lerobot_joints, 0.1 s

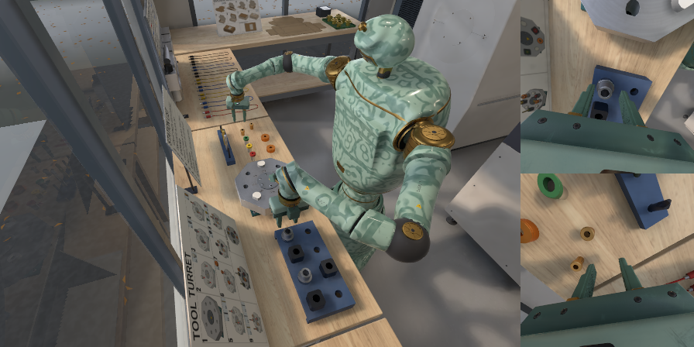R joints 66 72 -61 91 112 -104 -20, 477 -476 859, 1 0 -100, 94 -35 1, 42. L joints 93 48 -85 110 121 -111 8, 479 216 918, 1 -1 -100, -100 -1 -1, 45. Torso joints 269. Base. Camera 674 628 1621, -18 -66 -73, -96 29 -3
{"right_j1.pos": 66.2, "right_j2.pos": 72.2, "right_j3.pos": -61.1, "right_j4.pos": 91.1, "right_j5.pos": 112.1, "right_j6.pos": -103.5, "right_j7.pos": -20.3, "right_grip.pos": 38, "left_j1.pos": 93.4, "left_j2.pos": 48.2, "left_j3.pos": -84.9, "left_j4.pos": 109.6, "left_j5.pos": 121.2, "left_j6.pos": -110.8, "left_j7.pos": 7.8, "left_grip.pos": 40, "t1.pos": 268.9, "forward.pos": 0.0, "left.pos": 0.0, "turn_left.pos": 0.0}

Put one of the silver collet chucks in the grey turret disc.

{"right_j1.pos": 66.2, "right_j2.pos": 72.2, "right_j3.pos": -61.1, "right_j4.pos": 91.1, "right_j5.pos": 112.0, "right_j6.pos": -103.5, "right_j7.pos": -20.3, "right_grip.pos": 38, "left_j1.pos": 91.9, "left_j2.pos": 50.1, "left_j3.pos": -84.7, "left_j4.pos": 109.6, "left_j5.pos": 119.8, "left_j6.pos": -110.2, "left_j7.pos": 5.4, "left_grip.pos": 40, "t1.pos": 268.8, "forward.pos": 0.1, "left.pos": -0.2, "turn_left.pos": 0.0}
